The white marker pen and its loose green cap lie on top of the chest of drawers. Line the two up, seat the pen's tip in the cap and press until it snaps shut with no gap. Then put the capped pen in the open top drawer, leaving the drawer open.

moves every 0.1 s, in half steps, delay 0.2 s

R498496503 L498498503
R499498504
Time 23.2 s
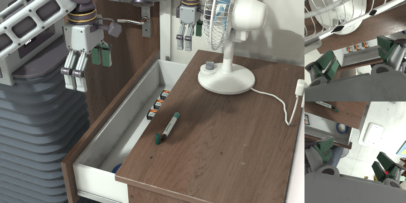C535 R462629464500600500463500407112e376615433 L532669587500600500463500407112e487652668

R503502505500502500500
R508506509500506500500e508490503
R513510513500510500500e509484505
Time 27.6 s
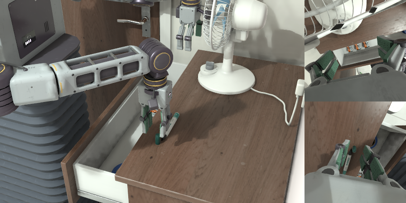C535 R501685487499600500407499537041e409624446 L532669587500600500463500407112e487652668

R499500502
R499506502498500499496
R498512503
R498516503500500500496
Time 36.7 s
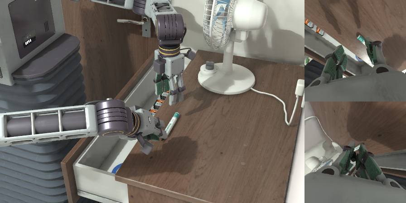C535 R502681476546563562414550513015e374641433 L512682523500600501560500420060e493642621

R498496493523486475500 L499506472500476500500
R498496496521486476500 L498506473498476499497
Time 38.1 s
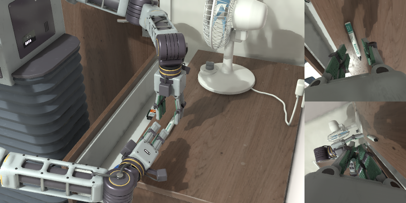C535 R501681472539503592445581521015e381661440 L512690507500600500592500460046e488644605

hold
hold
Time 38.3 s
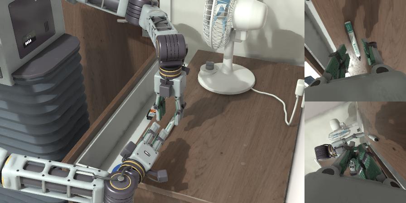C535 R501681472538501592447582521015e382662440 L511690507500600500592501462046e488644604

hold
hold
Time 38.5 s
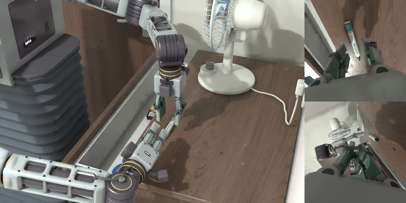C535 R501681472538500593447582521015e382662441 L512690507500600500593500462046e488644605

L498498503
L496496505
hold
L496496505
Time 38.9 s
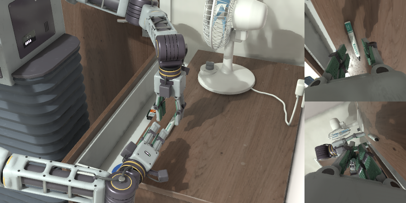C535 R501681472538500593447582521015e382662441 L512690507500600500593500462046e488644605

L496496505
hold
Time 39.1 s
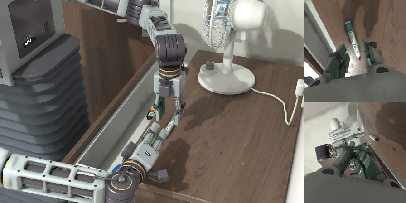C535 R501681472538500593447582521015e382662441 L511690507500600500593500462046e488644605

hold
L500500503500500500497
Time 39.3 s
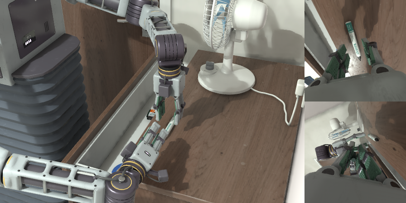C535 R501681472538500593447582521015e382662441 L511690507500600500593500462046e488644605

L500504503500500500496
L499508504
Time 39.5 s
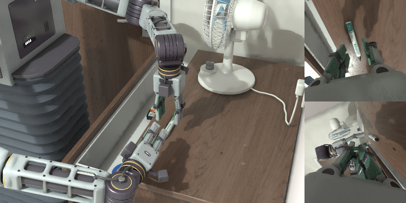C535 R501681472538500593447582521015e382662441 L511690507500600500593500462044e488644605

L499512504500500500497
L499516504
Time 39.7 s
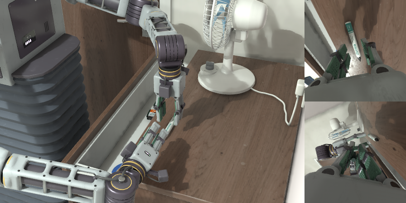C535 R501681472538500593447582521015e382662441 L511691507500600500593500462042e488645605

L499518502
L499518502
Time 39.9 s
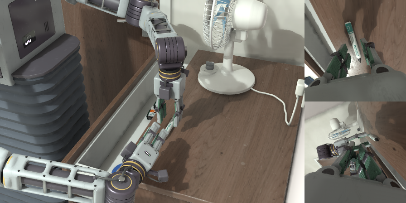C535 R501681472538500593447582521015e382662441 L512693507500600500593500462039e488645605

L499520502500500500495
L499518504
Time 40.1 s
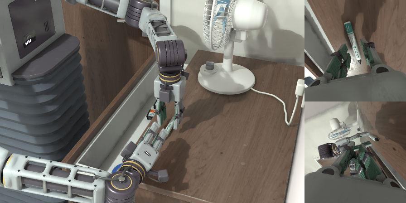C535 R501681472538501593447582521015e382662441 L512696507500600500593500462039e488647605

L499514504
L499510504
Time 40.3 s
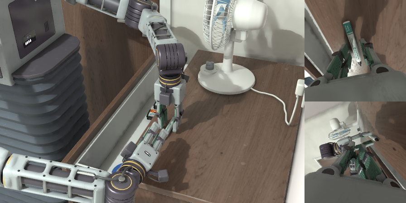C535 R501681472538500593447582521015e382662441 L512698507500600501593500462034e487648605

L498506503
hold
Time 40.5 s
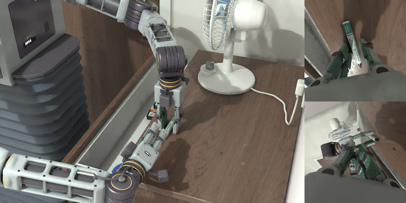C535 R501681472538500593447582521015e382662441 L512699507500600500593500462034e487648605

hold
L498496503500500500466
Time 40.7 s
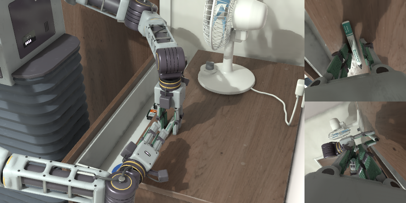C535 R501681472538500593447582521015e382662441 L512700507500600500593500462034e487649605

hold
hold
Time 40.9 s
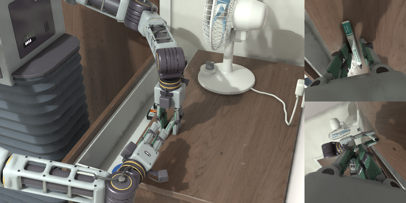C535 R501681472538500593447582521015e382662441 L512700507500600500593500462034e487649605

hold
hold
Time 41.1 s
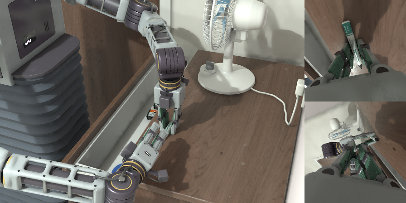C535 R501681472538500593447582521015e382662441 L511700507500600501593500462016e487649605

hold
hold
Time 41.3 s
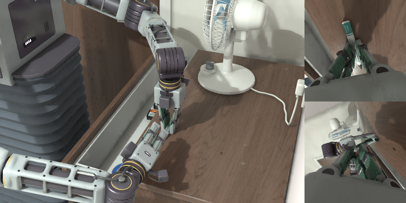C535 R501681472538500593447582521015e382662441 L511700507500600501593500462015e487649605

hold
L499494502
L499490502
L498484503
L498480503
